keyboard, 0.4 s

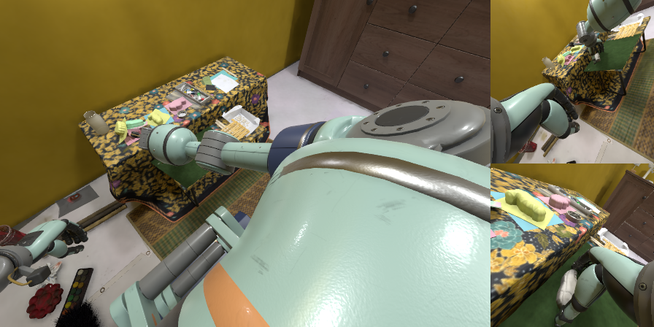R -297 655 522, -10 99 4, 51 1 86, 92, tips 15 -8 124, 21 97 127, 4 102 125, -13 102 122. L -422 513 100, 0 100 -1, 26 0 -96, 5, tips 15 -37 124, 21 -57 125, 4 -58 126, -12 -58 122. Camera 677, 1 82 57, 100 -1 0

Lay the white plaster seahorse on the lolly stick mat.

R> x13 thumb 0 11 0 index 0 -6 1 middle 0 -8 0 ring 0 -9 0
